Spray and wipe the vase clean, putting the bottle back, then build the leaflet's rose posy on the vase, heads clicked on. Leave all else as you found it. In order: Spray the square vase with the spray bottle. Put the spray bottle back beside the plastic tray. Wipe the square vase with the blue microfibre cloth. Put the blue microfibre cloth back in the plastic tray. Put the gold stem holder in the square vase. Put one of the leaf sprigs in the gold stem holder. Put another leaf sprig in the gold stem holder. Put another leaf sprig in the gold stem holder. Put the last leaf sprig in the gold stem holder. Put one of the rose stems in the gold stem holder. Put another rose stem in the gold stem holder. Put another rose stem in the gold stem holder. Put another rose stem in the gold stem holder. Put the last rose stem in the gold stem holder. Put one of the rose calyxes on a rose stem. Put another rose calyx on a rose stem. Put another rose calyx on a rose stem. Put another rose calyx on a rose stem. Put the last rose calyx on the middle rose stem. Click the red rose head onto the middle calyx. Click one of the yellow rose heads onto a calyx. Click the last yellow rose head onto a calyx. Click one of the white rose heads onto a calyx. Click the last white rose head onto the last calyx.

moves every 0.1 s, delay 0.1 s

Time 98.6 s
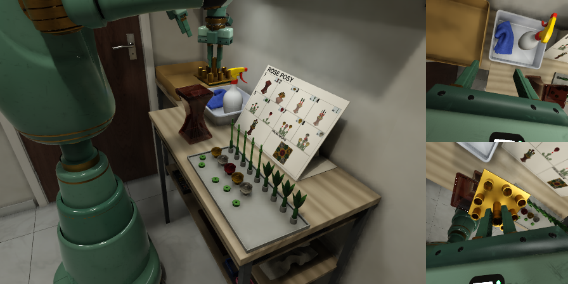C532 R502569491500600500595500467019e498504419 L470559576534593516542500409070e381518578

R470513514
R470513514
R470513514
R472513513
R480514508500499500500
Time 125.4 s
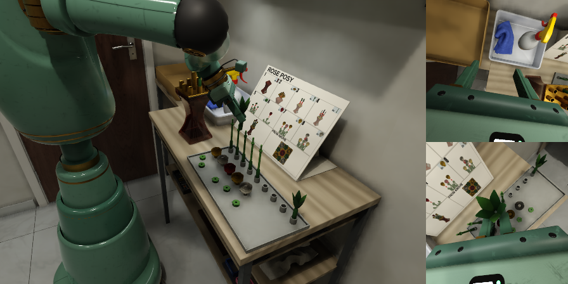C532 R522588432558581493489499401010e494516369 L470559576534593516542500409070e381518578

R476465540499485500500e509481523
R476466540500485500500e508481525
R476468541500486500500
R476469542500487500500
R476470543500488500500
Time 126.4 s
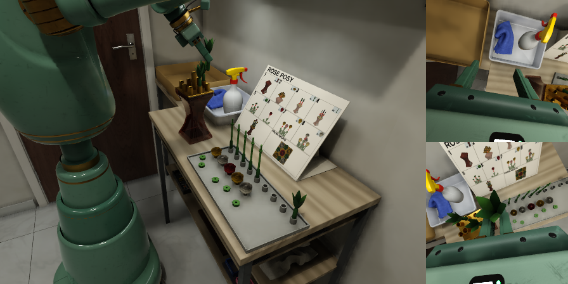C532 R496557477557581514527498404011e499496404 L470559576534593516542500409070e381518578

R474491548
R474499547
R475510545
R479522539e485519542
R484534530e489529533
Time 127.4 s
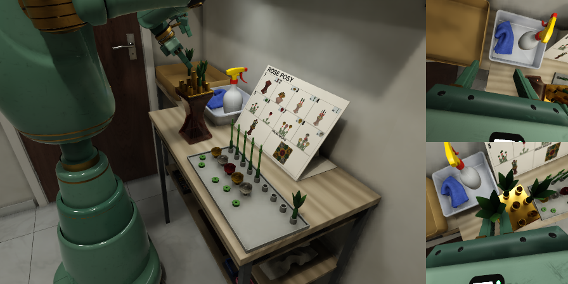C532 R479575509557581515527498404011e486505445 L470559576534593516542500409070e381518578

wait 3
R500500499
hold
R500500499
R500500499
hold
hold
R499504500
R498508500
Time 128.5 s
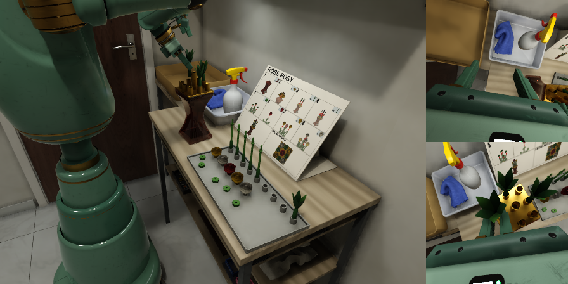C532 R479575509557581515527499404011e486506444 L470559576534593516542500409070e381518578

R499509500
R500508500
R500505499
R499502499
hold
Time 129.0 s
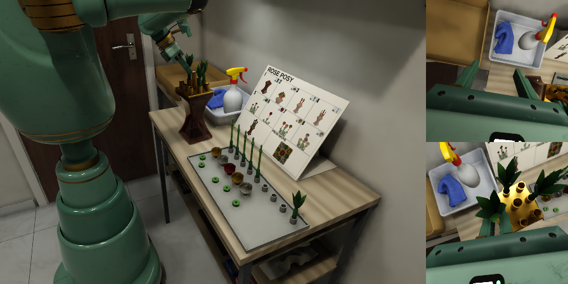C532 R479579509557581515527499404011e486509445 L470559576534593516542500409070e381518578

hold
hold
hold
hold
R500509500
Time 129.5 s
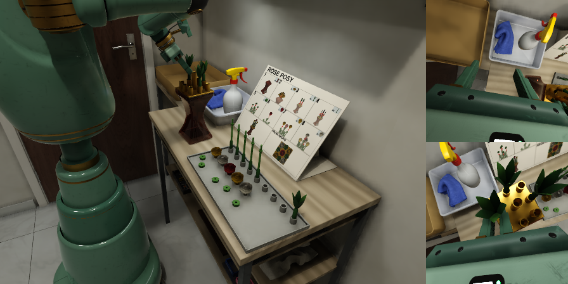C532 R479580509557581515527499404011e486509445 L470559576534593516542500409070e381518578

R500517500
R500513499
R499504499500500500514
R499500499500500500511
hold
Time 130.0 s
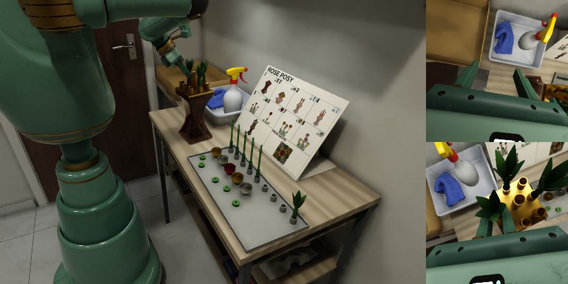C532 R479584509557581515527498404024e485512445 L470559576534593516542500409070e381518578

hold
R498498500
R491487498
R482474495
R478467493
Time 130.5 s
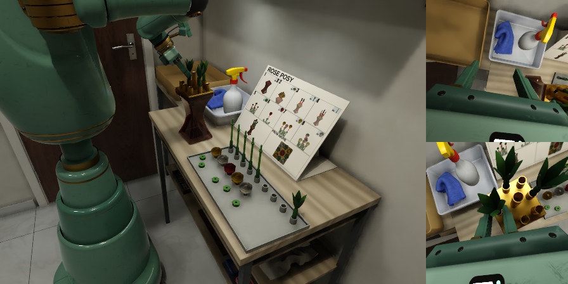C532 R476581508557581515527499404022e485511446 L470559576534593516542500409070e381518578

R480467492
R491471489
R506476483
R522480475
R534483469e523492458
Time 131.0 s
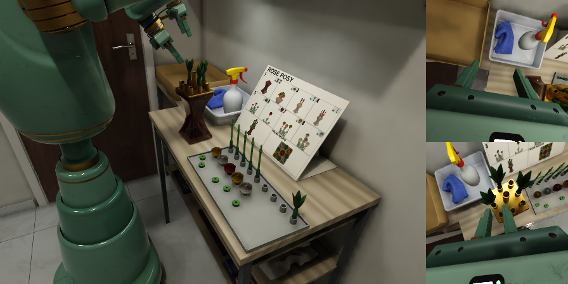C532 R472566502557581515527499404022e485497444 L470559576534593516542500409070e381518578

R541488466500502500500e524498452
R543492465499503500500e521501451
R543495466499505500500e517502452
R543497465500506500509e513505453
R542499464500506500500e510508453
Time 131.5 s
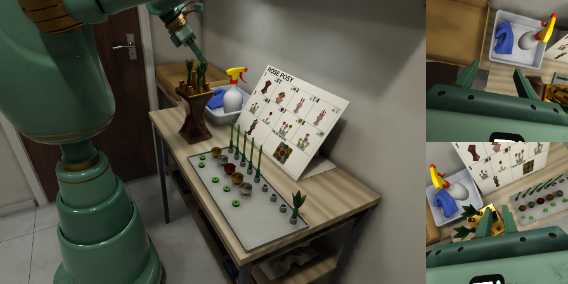C532 R494561484557581512522499403024e496496420 L470559576534593516542500409070e381518578

R542501463500507500500
R539504461500507500500
R536506459500507500500
R532510456499507500500
R527514454500508500500
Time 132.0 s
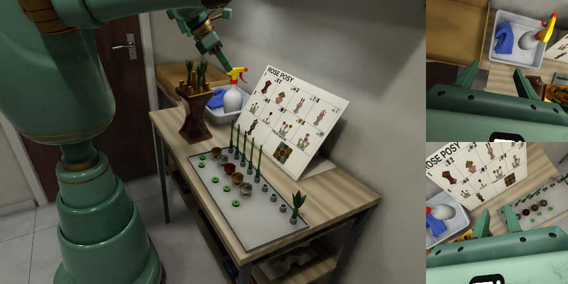C532 R515563464558581505511499401031e500501395 L470559576534593516542500409070e381518578

R521518453500508499500
R517521451500508500500
R512524452500508500500
R510527453500508500500
R509530454500507500500
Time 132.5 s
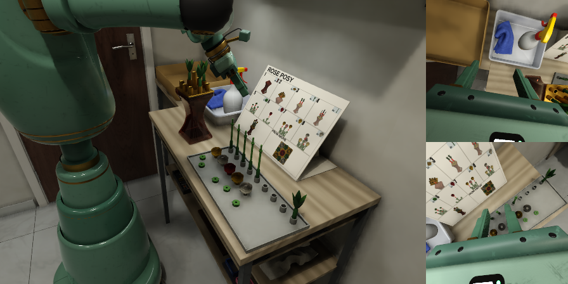C532 R525574439558582498496500400031e496508373 L470559576534593516542500409070e381518578

R510531455500507500500
R511532456500507500500e486510475
R512532457500507500500e487508479
R514532457500507500500e488507482
R515533458500507500500
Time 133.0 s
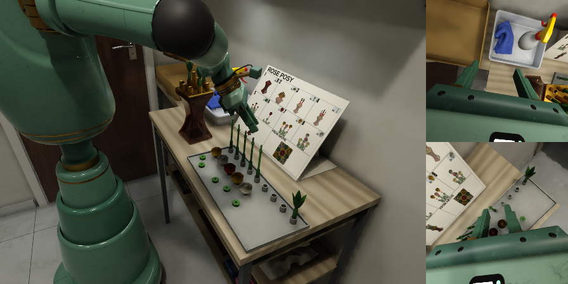C532 R532591416557582490484499401031e488515358 L470559576534593516542500409070e381518578

R517533459500507500500
R518533460500506500500
R519533461501504500500
R519534462501503499500
R521534464500502499500
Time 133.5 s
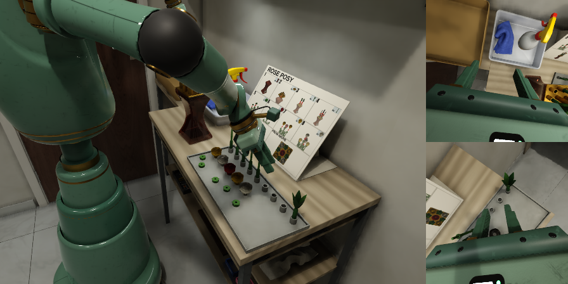C532 R543611392555582484473500404031e484521352 L470559576534593516542500409070e381518578

R522533469
R520530478e507510513
R516524486
R509513495
hold
